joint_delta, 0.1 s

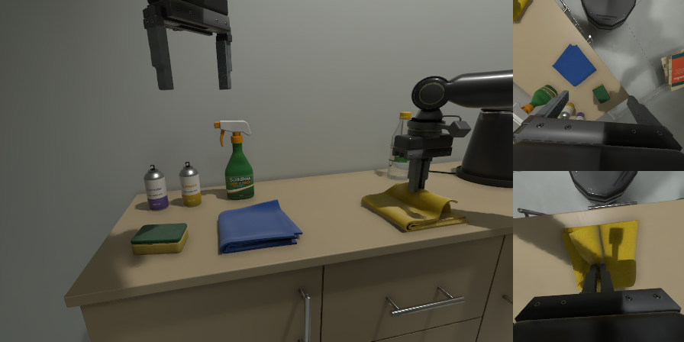R joints -14 35 105 34 -88 50, 308 -423 66, 0 0 -100, 72 70 0, 6. L joints 58 -19 60 -5 -116 26, 598 -43 310, 0 0 -100, 0 100 0, 110. Torso joints 884. Camera 299 244 286, 55 -79 -29, -83 -56 -4

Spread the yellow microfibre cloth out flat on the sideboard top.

R543465518470437512501 L500501499501501500500
